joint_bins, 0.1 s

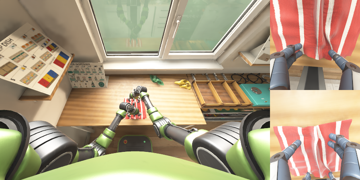R joints -21 14 71 -142 73 -77, 518 8 812, 1 -2 -100, -1 -100 2, 74, tips 0 -47 146, 12 45 147, -12 42 147. L joints -28 -10 98 -144 72 -69, 361 8 813, 0 2 -100, -1 -100 -2, 71, tips 0 46 145, 12 -43 147, -12 -42 147. Torso joints 717. Base. Head 0 58. Camera 102 0 1708, 53 0 -85, 0 -100 0

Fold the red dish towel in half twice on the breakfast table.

128 128 126 128 127 127 156 128 128 128 128 128 128 128 128 128 128 128 127 128 127 128 154 128 128 128 128 128 128 128 129 128 128 128 128 128 128 128
